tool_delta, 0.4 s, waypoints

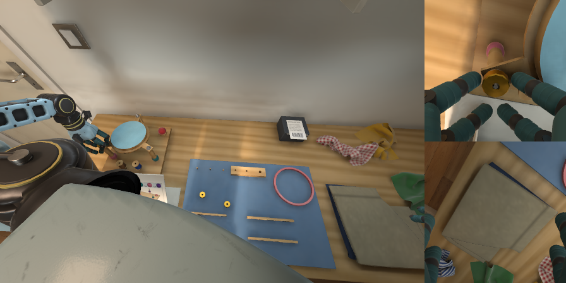R 542 424 6, 0 100 1, -52 -1 85, 112, tips 19 -66 131, 19 66 131, -19 66 131, -19 -66 131. L -463 567 334, 2 100 -8, 99 -1 15, 28, tips 19 23 131, 19 -21 131, -19 -10 131, -19 10 131. Base. Head 29 57. Camera 706, 0 84 54, 100 0 0

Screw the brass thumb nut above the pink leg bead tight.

R500500500500500500500i500500500r500500500 L501499502501500501492t500496500i500507498m500508498r500491497 B500500500 E500499
